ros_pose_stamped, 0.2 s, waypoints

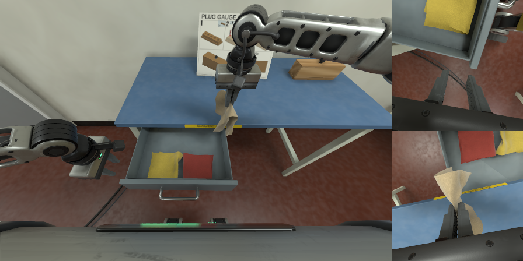R 444 -112 1017, 1 0 -100, 1 100 0, 4. L 271 281 888, 7 0 -100, -100 1 -7, 32. Base. Head 0 54. Camera 113 0 1320, 58 0 -81, 0 -100 0
right_pose: {position: {x: 0.4443, y: -0.1125, z: 1.0168}, orientation: {x: 0.004, y: 1.000, z: -0.002, w: 0.003}}
right_gripper: {position: 0.0038}
left_pose: {position: {x: 0.2705, y: 0.2809, z: 0.8881}, orientation: {x: -0.701, y: 0.712, z: -0.028, w: 0.025}}
left_gripper: {position: 0.0322}
base: {forward: 0.0000, left: 0.0000, turn_left: 0.000}
head: {pan: -0.002, tilt: 0.949}

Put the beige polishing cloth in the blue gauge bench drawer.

right_pose: {position: {x: 0.4086, y: -0.1107, z: 1.0084}, orientation: {x: 0.007, y: 1.000, z: -0.002, w: -0.002}}
right_gripper: {position: 0.0006}
left_pose: {position: {x: 0.2707, y: 0.2807, z: 0.8884}, orientation: {x: -0.701, y: 0.712, z: -0.027, w: 0.026}}
base: {forward: 0.0007, left: 0.0000, turn_left: 0.000}
head: {pan: -0.005, tilt: 0.948}
